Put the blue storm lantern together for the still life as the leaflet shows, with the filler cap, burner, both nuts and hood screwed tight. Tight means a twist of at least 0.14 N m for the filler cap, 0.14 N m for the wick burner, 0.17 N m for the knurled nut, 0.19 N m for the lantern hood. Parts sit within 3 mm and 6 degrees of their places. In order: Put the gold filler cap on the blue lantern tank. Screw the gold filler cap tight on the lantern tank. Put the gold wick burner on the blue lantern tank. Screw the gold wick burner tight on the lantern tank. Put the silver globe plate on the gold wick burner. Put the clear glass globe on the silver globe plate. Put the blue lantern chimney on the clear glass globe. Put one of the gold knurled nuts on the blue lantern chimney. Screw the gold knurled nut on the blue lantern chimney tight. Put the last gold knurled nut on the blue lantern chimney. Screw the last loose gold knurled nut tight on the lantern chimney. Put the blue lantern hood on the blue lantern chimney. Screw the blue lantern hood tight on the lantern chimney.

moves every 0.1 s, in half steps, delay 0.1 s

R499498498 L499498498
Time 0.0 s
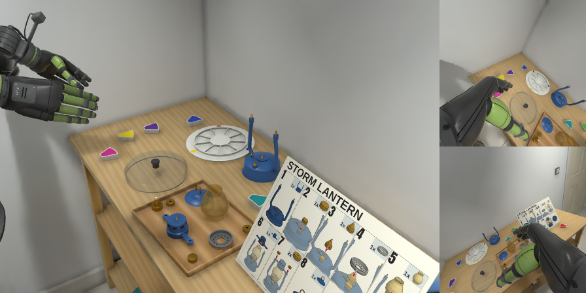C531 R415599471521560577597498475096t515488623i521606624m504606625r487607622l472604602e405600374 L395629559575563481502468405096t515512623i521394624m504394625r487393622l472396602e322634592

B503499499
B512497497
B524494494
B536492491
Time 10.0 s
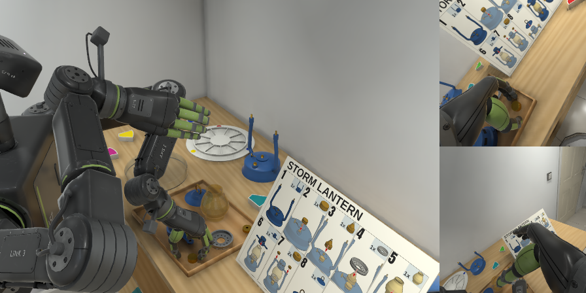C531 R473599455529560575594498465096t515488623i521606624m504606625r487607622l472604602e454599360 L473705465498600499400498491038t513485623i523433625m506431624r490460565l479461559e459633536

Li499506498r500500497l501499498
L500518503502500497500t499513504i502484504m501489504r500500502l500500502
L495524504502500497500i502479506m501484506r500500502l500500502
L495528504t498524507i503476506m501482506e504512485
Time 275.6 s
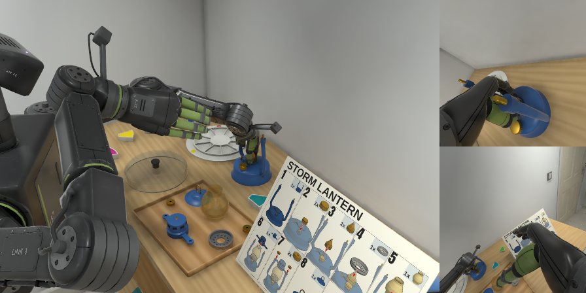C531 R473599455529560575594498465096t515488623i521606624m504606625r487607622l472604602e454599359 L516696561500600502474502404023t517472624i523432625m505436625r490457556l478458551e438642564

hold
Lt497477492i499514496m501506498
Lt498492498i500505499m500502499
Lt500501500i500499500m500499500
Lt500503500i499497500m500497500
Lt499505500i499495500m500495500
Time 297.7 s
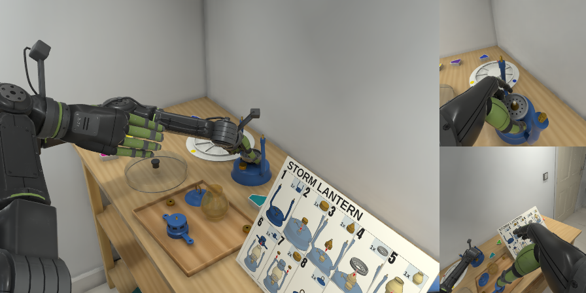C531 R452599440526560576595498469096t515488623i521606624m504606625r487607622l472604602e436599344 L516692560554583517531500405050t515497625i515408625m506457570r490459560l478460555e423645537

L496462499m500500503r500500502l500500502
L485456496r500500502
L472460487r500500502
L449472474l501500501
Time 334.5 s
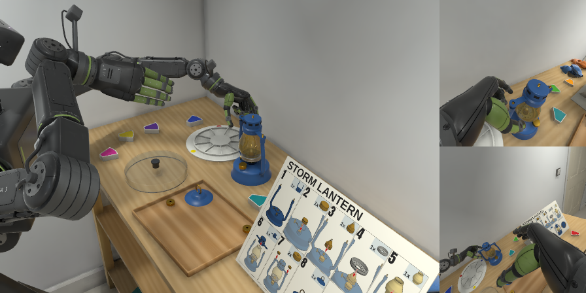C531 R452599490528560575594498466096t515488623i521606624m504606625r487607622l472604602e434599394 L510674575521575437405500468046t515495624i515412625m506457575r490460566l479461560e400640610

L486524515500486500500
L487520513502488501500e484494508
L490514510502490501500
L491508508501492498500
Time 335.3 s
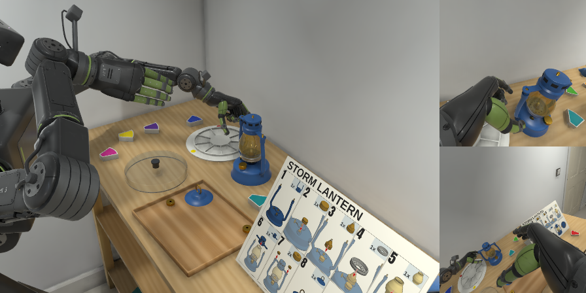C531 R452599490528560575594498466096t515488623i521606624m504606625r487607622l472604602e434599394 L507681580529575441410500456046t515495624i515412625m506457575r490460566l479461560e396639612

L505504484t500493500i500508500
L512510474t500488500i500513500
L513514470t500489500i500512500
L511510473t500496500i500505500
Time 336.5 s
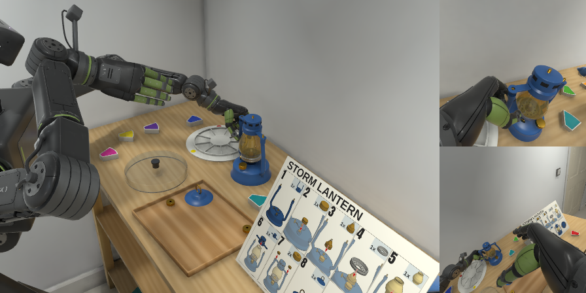C531 R452599490528560575594498466096t515488623i521606624m504606625r487607622l472604602e434599394 L511684572529575441410500456009t516471623i516438623m506457570r490460563l479461557e401641609

Ll500500502
L501498488m500499504r500500501
Lm500499503
L499498494
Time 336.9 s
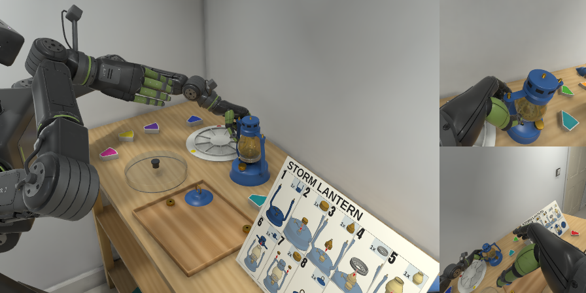C531 R452599490528560575594498466096t515488623i521606624m504606625r487607622l472604602e434599394 L512684571529575441410500456024t515480624i515426625m506456574r490460566l479461560e402641609

L498496496
Lm499500501
Lm499501501
Lm500501500
hold
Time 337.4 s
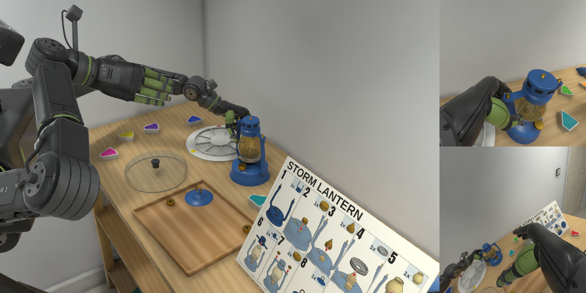C531 R452599490528560575594498466096t515488623i521606624m504606625r487607622l472604602e434599394 L512684571529575441410500456025t515481624i515426625m506456576r490460566l479461560e402641609

Lm500501499
L497498500
L491498511
L486496525m500501499
L484490531m500500499
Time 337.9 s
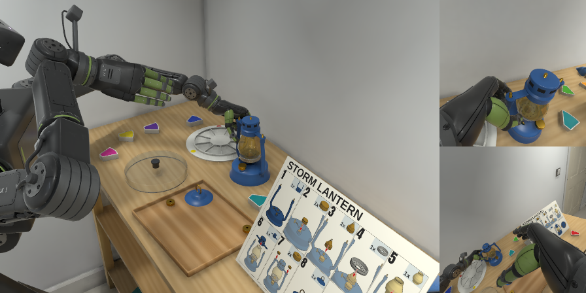C531 R452599490528560575594498466096t515488623i521606624m504606625r487607622l472604602e434599394 L511684572529575441410500456025t515481624i515426625m506457575r490460566l479461560e402641609

L482484529
L479474534
L476462534
L480438530
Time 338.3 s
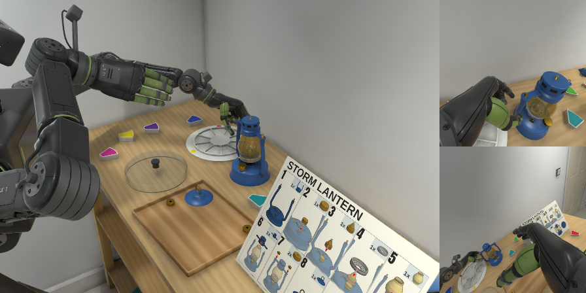C531 R452599490528560575594498466096t515488623i521606624m504606625r487607622l472604602e434599394 L507680580529575441410500456025t515481624i515426625m506457574r490460566l479461560e397640612

L487414517e489470507
L495402494503500502500
L500404467508500503500
L504426432514502505500
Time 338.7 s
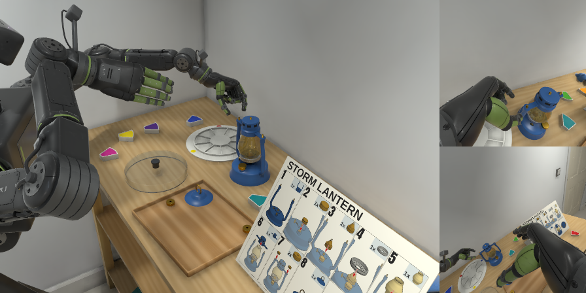C531 R452599490528560575594498466096t515488623i521606624m504606625r487607622l472604602e434599394 L505663582529576442410500456025t515481624i515426625m506457574r490460566l479461560e394635613

L504452407518502509500
L506470391521500512500e560470468
L507480389523500510500e567464459
L509482388521502509500
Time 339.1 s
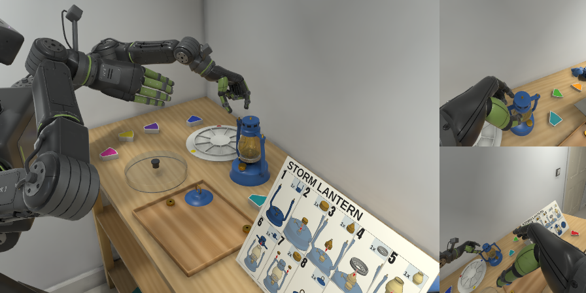C531 R452599490528560575594498466096t515488623i521606624m504606625r487607622l472604602e434599394 L507653559522586455410500456025t515481624i515426625m506457574r490460566l479461560e407626606

L507488389520502510500
L507502389523502510500
L508524395523500510500
L506540401520500510500e565490426
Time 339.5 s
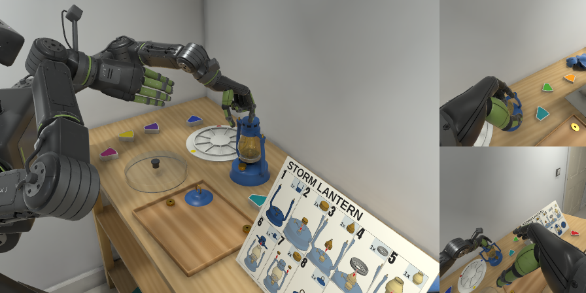C531 R452599490528560575594498466096t515488623i521606624m504606625r487607622l472604602e434599394 L508654539516593468410500457025t515481624i515426625m506457574r490460566l479461560e419622596

L504552407518502509500e558496426
L503560411517502508500e550502425
L504562420515500507500
L505560425515500507500
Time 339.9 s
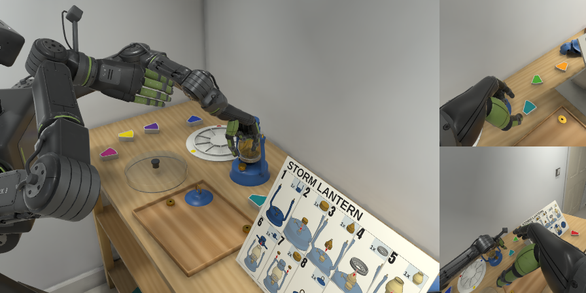C531 R452600489528560575594498466096t515488623i521606624m504606625r487607622l472604602e434599394 L509666520509598481409500458025t515481624i515426625m506457574r490460566l479461560e431621580

L504558430514500505500
L504554432514500505500
L505544438512502504500
L501540443509502505500
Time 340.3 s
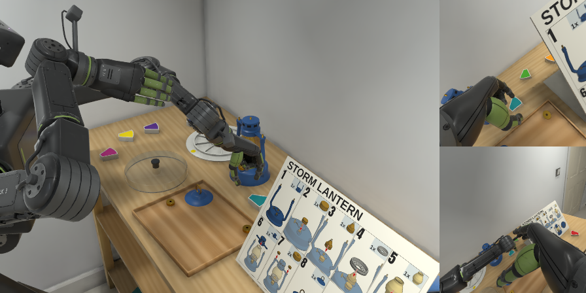C531 R452599489528560575594498466096t515488623i521606624m504606625r487607622l472604602e434599394 L511679505504599491409500458025t515481624i515426625m506457574r490460566l479461560e440626563

L499536449508500503500
L499530459508500503500e509510446
L499526469508500503500
L498522476506500502500
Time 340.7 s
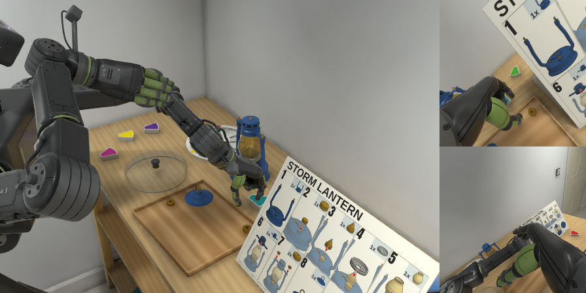C531 R452599489528560575594498466096t515488623i521606624m504606625r487607622l472604602e434599394 L511686494501600497409500458025t515481624i515426625m506457574r490460566l479461560e443629550

L498518480504500501500
L499508489
L498500499
hold
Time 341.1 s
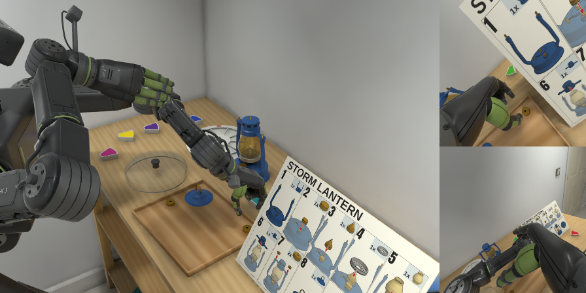C531 R452599489528560575594498466096t515488623i521606624m504606625r487607622l472604602e434598394 L511690491500600500409500458025t515481624i515426625m506457574r490460566l479461560e443631543

hold
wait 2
L498498503
hold
L498498503
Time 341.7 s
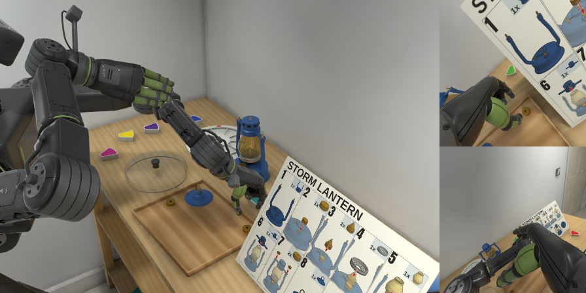C531 R452599489528560575594498466096t515488623i521606624m504606625r487607622l472604602e434598394 L511690491500600500409500458025t515481624i515426625m506457574r490460566l479461560e443631543

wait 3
Lt500503501i500496501m500500504
Lt500513502i501488502m499498519
Lt500521501i505477501m499478542
Lt500523499i507475499m499445545
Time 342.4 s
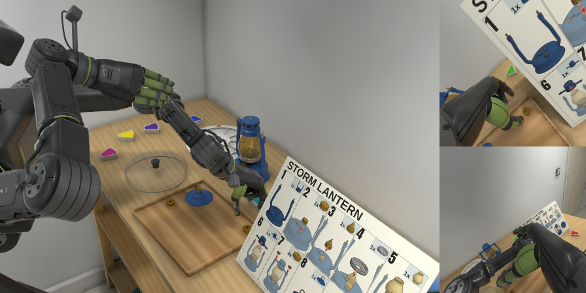C531 R452599489528560575594498466096t515488623i521606624m504606625r487607622l472604602e434598394 L511690491500600500409500458037t515489626i516417627m505457587r490460566l479461560e443631544

Lt500518497i505485498m501447529
Lt500511497i504491498m501465508
Lm501483500
hold
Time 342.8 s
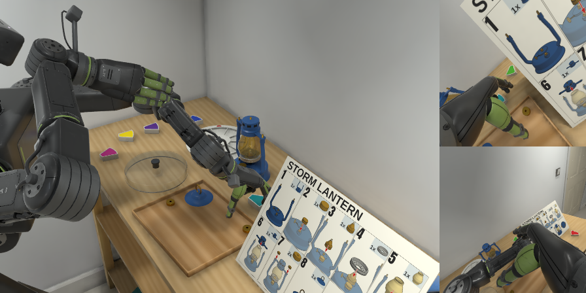C531 R452599489528560575594498466096t515488623i521606624m504606625r487607622l472604602e434598394 L511690491500600500409500458096t515511623i523394624m506399626r490460566l479461560e443631544

hold
hold
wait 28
L498498503500508500500
L499498504500518500500
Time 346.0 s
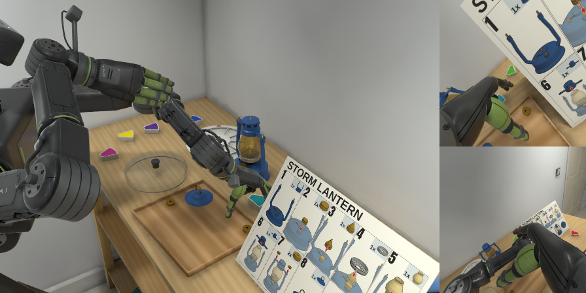C531 R452599489528560575594498466096t515488623i521606624m504606625r487607622l472604602e434598394 L511690491500600500409500458096t515512623i524394624m506394626r490460566l479461560e443631544

L499496504500526500500
L498496503500530500500
L498498503498532499500
L498498503498536499500
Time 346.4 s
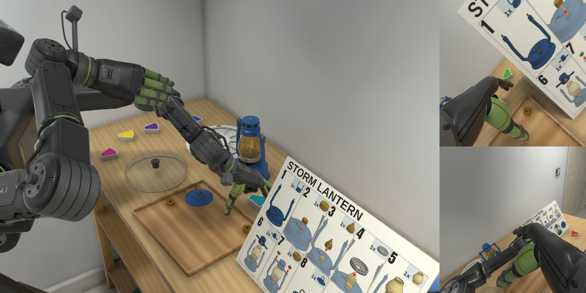C531 R452599489528560575594498466096t515488623i521606624m504606625r487607622l472604602e434598394 L511690492500600500403500475096t515512623i524394624m506394626r490460566l479461560e443631549

L498498503500538500500e494498531
L496498502500538500500
L496496499500538500500
L497496500500538500500
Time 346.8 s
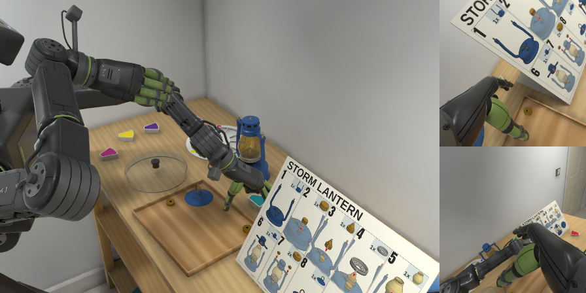C531 R452599489528560575594498466096t515488623i521606624m504606625r487607622l472604602e434598394 L511690492500600500400500503096t515512623i524394624m506394626r490460566l479461560e442631556

L497496500497538500500
L497498500497536500500
L496500502500536500500
L497498500500538500500
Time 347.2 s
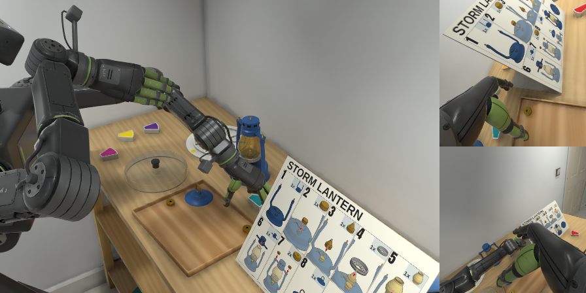C531 R452599489528560575594498466096t515488623i521606624m504606625r487607622l472604602e434598394 L511690492500600500405500531096t515512623i524394624m506394626r490460566l479461560e441633560

Re498502499 L499496502500536500500e498504509
L498496503500532500500
L496498502500528500500
L497498500498526499500
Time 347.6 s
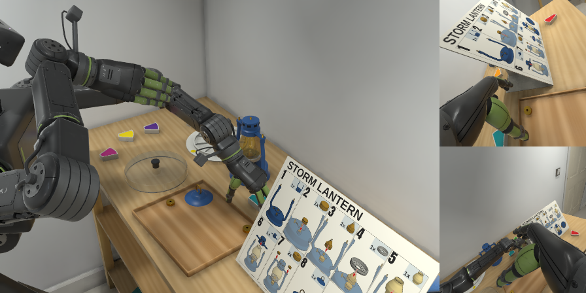C531 R452600489528560575594498466096t515488623i521606624m504606625r487607622l472604602e434598394 L510690492500600500417500555096t515512623i524394624m506394626r490460566l479461560e440634563

L496500499498524499500
L497498500500522500500
L497498500500518500500
L497498500500516500500
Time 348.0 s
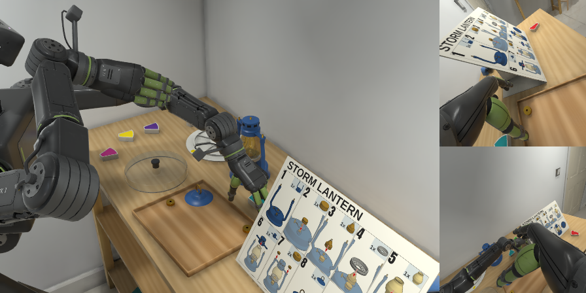C531 R452599489528560575594498466096t515488623i521606624m504606625r487607622l472604602e434598394 L510690492500600500428500570096t515512623i524394624m506394626r490460566l479461560e440637563

L497498500500514500500
L499498502500510500500
hold
L499498502500502500500
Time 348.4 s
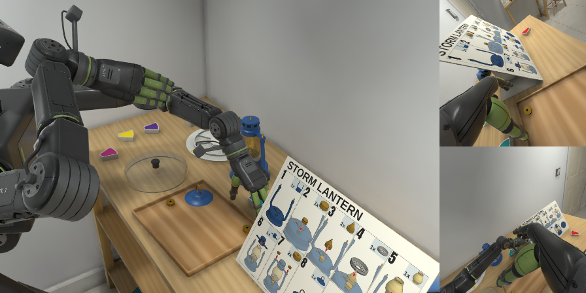C531 R452599489528560575594498466096t515488623i521606624m504606625r487607622l472604602e434598394 L510690492500600500436500577096t515512623i524394624m506394626r490460566l479461560e440638562

hold
hold
hold
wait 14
L494514501500502500500t500486501i500508501m500508499
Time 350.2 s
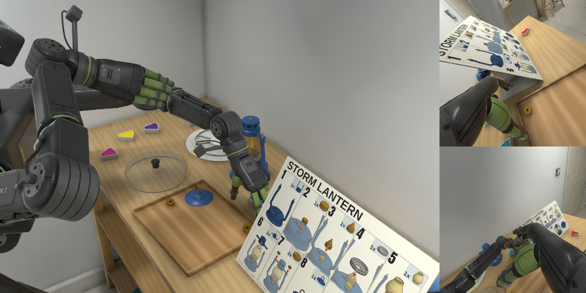C531 R452599489528560575594498466096t515488623i521606624m504606625r487607622l472604602e434598394 L510690492500600500436500577096t515512623i524394624m506394626r490460566l479461560e440639562

L493530502500506500500t500483501i500512501m500511499
L494536501500508500500t500484501i500513501m500511500
L497532500500508500500t500486500i500511500m500513500
L497530500500506500500t500486500i500511500m500513500e502512491
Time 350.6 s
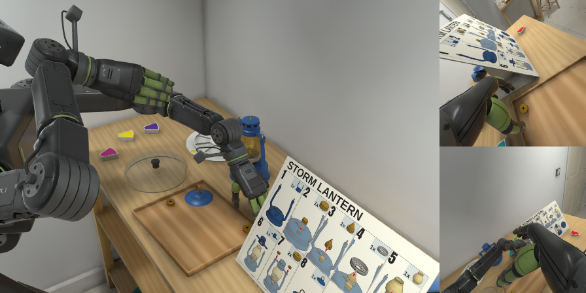C531 R452599489528560575594498466096t515488623i521606624m504606625r487607622l472604602e434598394 L510696492500600500440500580073t515495624i524408626m506406625r490460566l479461560e440642562

L497526500t500488500i500511500m500512500
L497520500t500489500i500511500m501512500
L497516500t500497500i500512500m501512500
L497508500t500499500i500505500m500505500
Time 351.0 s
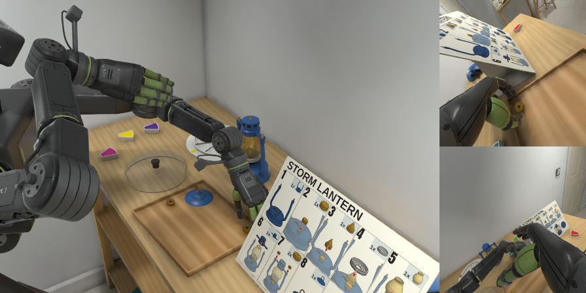C531 R452599489528560575594498466096t515488623i521606624m504606625r487607622l472604602e434598394 L510702492500600500441500581043t515480624i524422626m506422625r490460566l479461560e440645561

Lt500498500i500505500m500505500
hold
Lt500499500m500501500
L499498502t500499500m500501500
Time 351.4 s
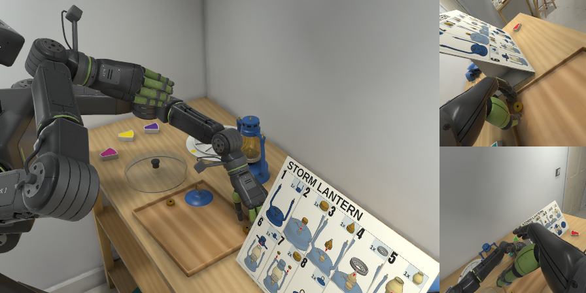C531 R452599489528560575594498466096t515488623i521606624m504606625r487607622l472604602e433598394 L510703492500600500441500581035t515478624i524428626m507429625r490460566l479461560e440645561

L499502502t500495499i500504499m500503499r500500499l500500499
L497506500500502500500t500499500i500501500m500501500r499500500l501500500
L497508500r499500500l501500500
L497508500i500498500r500500501
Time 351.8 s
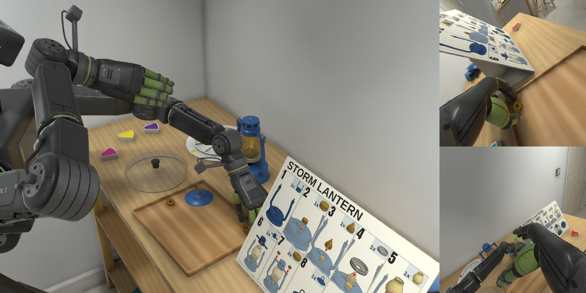C531 R452599489528560575594498466096t515488623i521606624m504606625r487607622l472604602e434598394 L510704492500600500442500581031t515476624i524430626m507430625r489460566l479461559e440646560

L497510500m500499500
L499510502
L499506502
L497502500
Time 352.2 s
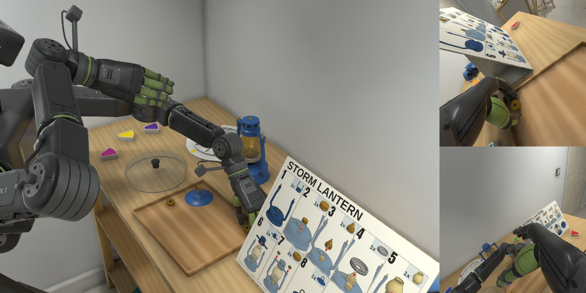C531 R452599489528560575594498466096t515488623i521606624m504606625r487607622l472604602e434598394 L510707492500600500442500582033t515477624i524429625m507430625r490460566l479461559e439648560

hold
L497502500m500499501
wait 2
Lt500495500i500504500m500504500
hold
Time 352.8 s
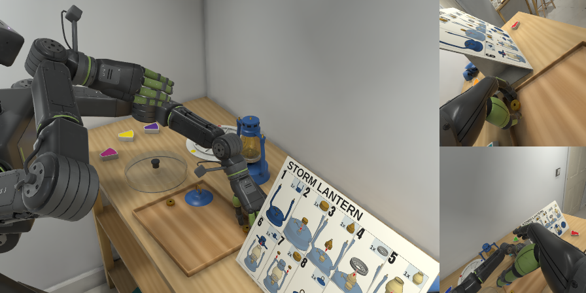C531 R452599489528560575594498466096t515488623i521606624m504606625r487607622l472604602e434598394 L510707492500600500442500582032t515477624i524429625m506430625r490460566l479461559e439648560

Li500504500m500505500
Lt500496500i500504500m500505500
Lt500496500i500504500m500505500
Lt500496500i500504500m500502500
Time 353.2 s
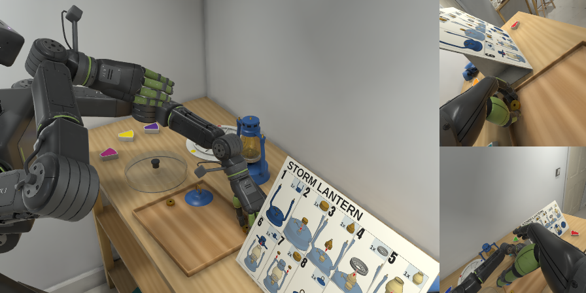C531 R452599489528560575594498466096t515488623i521606624m504606625r487607622l472604602e434598394 L510707492500600500442500582020t515471624i524435625m506436625r490460566l479461559e439648560

Lt500501500i500505500m500499500
Lt500495499i500502500m500503499r500500499
Lt501486496i499505498m500507497r500500497l500500498
Lt502483495i499506498m499508497l500500497
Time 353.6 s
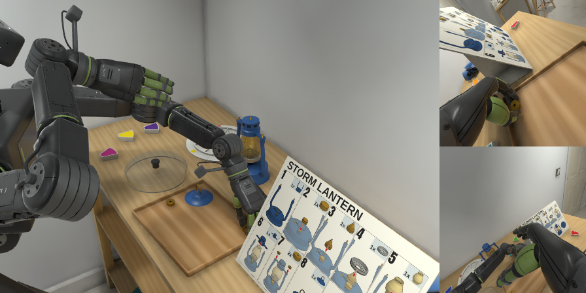C531 R452599489528560575594498466096t515488623i521606624m504606625r487607622l472604602e434598394 L510707492500600500442500582019t515471624i524437626m506437625r490460566l479461559e439648560

Lt502483495i499507498m499508497r500500497
Rt501500500i500501500 Lr500500497l501500497
Rt524515503i501509496m500505499r500501500 Lt501485495m500509497r500500497
Rt552545494i502520490m500517497r499510496l499503498 Li498508497r500500497l501499498
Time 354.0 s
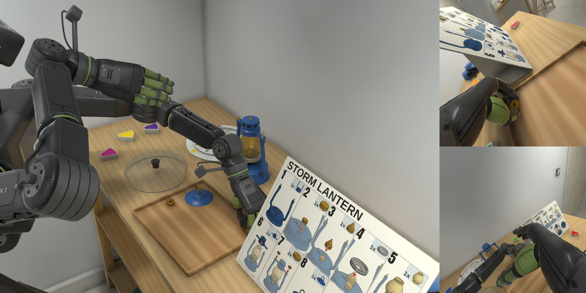C531 R452599489528560575594498466096t516488623i521606624m504606625r487607622l472604602e434598394 L510707492500600500442500582016t515468624i524437625m506437625r490460562l479461556e439648560

Rt557574475i505535476m500530490r498521491l496505496 Lr500500497l500500498
Rt528588456i505531475m500537481r496525487l491512490
Rt493572458i503517484m501528482r496525482l489518483 Lm500508497r500499497l500500498
Rt480542474m501514489
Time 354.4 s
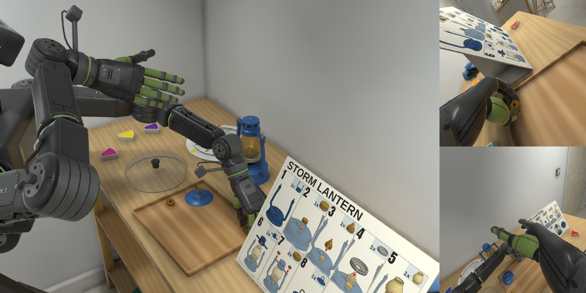C531 R452599489528560575594498466054t578574593i526641600m504644611r484631611l466611598e434598394 L510707492500600500442500582016t515469624i524438625m506438625r490460559l479461553e439648560

Rt485517490i500499501r499506495l497504495
Rt496499502i495485514m499487510r500496504l499502498 Li499507498r500499499l500499499
Rt495485510i490455528m499442521r501465519l501487510
Rt486471512i491424526m500404495r505419508l507451514
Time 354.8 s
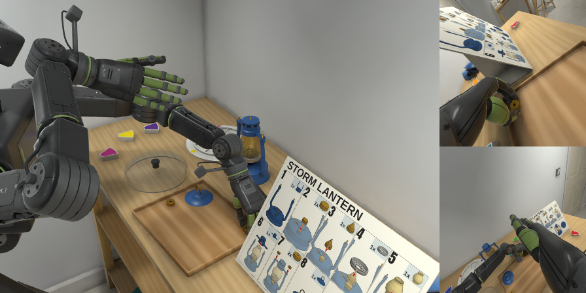C531 R452599489528560575594498466025t560599579i523634607m504643612r483637605l461619590e434598394 L510707492500600500442500582016t515469624i524438625m506438625r490459557l479460552e439648560

Rt474460505i497425512m502413460r507409468l515424490 Lr499499499l500499499
Rt470461495i500454500r505439449l514437460
Rt479473493l514473458
Rt487485497i500496499m500498493r501498486l504497477
